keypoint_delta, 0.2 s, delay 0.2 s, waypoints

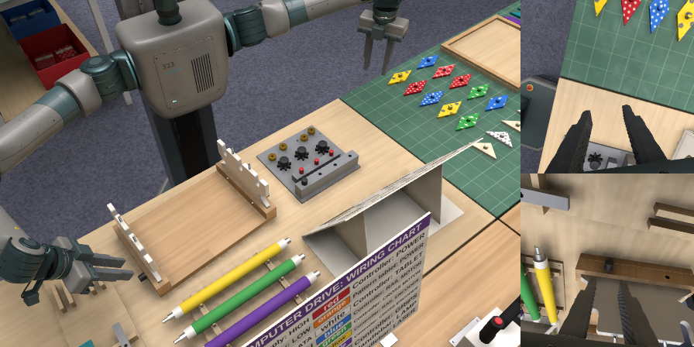R -381 937 515, 45 82 36, -62 0 78, 32. L 303 842 1122, 0 100 0, 86 0 -51, 45. Base. Camera 1902, -4 76 65, 100 6 0

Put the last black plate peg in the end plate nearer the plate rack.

R501442499499500500499500500 L501500501499500498499500499 B500500500
